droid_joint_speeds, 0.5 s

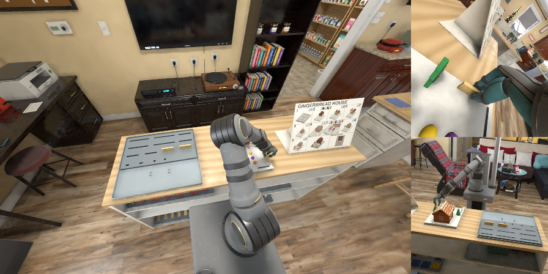R joints -17 47 -51 114 -7 22 86, 386 -280 882, 2 -3 -100, -16 -99 2, 4, tips 13 29 105, 21 44 106, 5 47 106. Torso joints 586. Base. Camera 16 145 1555, 64 -11 -76, -17 -98 0

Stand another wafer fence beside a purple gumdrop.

[-0.06, -0.13, -0.08, 0.02, -0.04, 0.09, -0.05, 0.77, -0.001, -0.021, 0.001, -0.002, 0.020, 0.000, 0.000, 0.018, 0.000, 0.000, 0.000, 0.000, 0.000]
